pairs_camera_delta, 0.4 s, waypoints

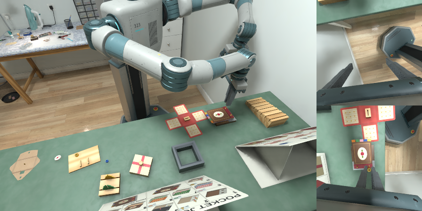R 377 -19 868, 4 70 72, -5 -72 70, 15. L 437 -247 1041, -7 54 84, -98 12 -16, 128. Base. Camera 707, -4 -69 -72

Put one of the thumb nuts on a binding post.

R: position x=+1 y=+14 z=+15 grip=-6 | L: position x=+0 y=+0 z=+0 rotation rx=+0.1 ry=+0.0 rz=+0.0 | base forward=+0 left=+0 turn_left=+0.0
